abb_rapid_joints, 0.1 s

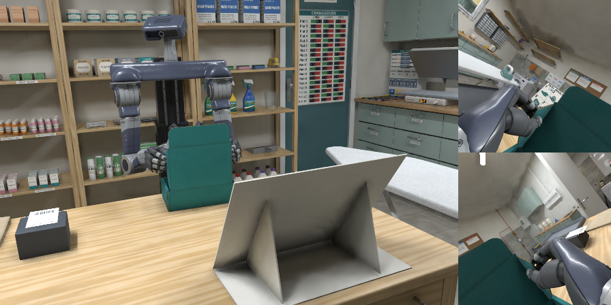R joints -11 10 -15 97 -80 -46 147, 597 -118 1029, 95 29 -9, 30 -91 29, 0, tips 17 41 124, 22 57 127, 4 52 123, -12 48 121, -27 50 109. L joints 2 13 -36 95 -78 -55 148, 593 98 1029, 96 -27 -10, -29 -91 -29, 0, tips 16 -40 124, 20 -56 126, 4 -52 125, -12 -48 121, -27 -48 109. Torso joints 578. Base. Camera 1783 -248 1347, -93 27 -25, 29 96 -3
T_ROB_R: MoveAbsJ [-11.3,9.7,-15.4,96.6,-80.0,-45.8,146.7], vmax, fine, tool0;
T_ROB_R: g_MoveTo 0.0;
T_ROB_R: Set_thumb [17.3,40.7,123.8];
T_ROB_R: Set_index [21.7,56.5,126.6];
T_ROB_R: Set_middle [4.2,51.7,123.4];
T_ROB_R: Set_ring [-11.8,48.4,121.0];
T_ROB_R: Set_little [-27.1,49.7,109.1];
T_ROB_L: MoveAbsJ [1.9,13.1,-36.2,95.2,-77.9,-54.9,147.7], vmax, fine, tool0;
T_ROB_L: g_MoveTo 0.0;
T_ROB_L: Set_thumb [16.0,-40.4,123.8];
T_ROB_L: Set_index [19.9,-55.5,126.3];
T_ROB_L: Set_middle [4.4,-51.5,125.2];
T_ROB_L: Set_ring [-12.3,-48.2,120.5];
T_ROB_L: Set_little [-27.2,-48.3,108.8];
Set_torso [578.5];
Set_base [0.0,0.0,0.0];

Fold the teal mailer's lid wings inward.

T_ROB_R: MoveAbsJ [-12.6,7.3,-16.6,97.0,-84.3,-48.5,150.3], vmax, fine, tool0;
T_ROB_R: Set_thumb [15.0,53.9,118.6];
T_ROB_R: Set_index [20.2,41.4,120.9];
T_ROB_R: Set_middle [4.3,49.7,122.5];
T_ROB_R: Set_ring [-11.7,48.6,121.2];
T_ROB_R: Set_little [-27.4,49.9,108.8];
T_ROB_L: MoveAbsJ [0.9,11.1,-37.3,94.9,-82.3,-57.2,151.1], vmax, fine, tool0;
T_ROB_L: Set_thumb [15.6,-53.8,118.6];
T_ROB_L: Set_index [19.7,-41.3,120.9];
T_ROB_L: Set_middle [4.6,-49.7,124.7];
T_ROB_L: Set_ring [-12.0,-47.3,120.4];
T_ROB_L: Set_little [-27.6,-48.8,109.6];
Set_base [-0.1,-0.1,0.0];
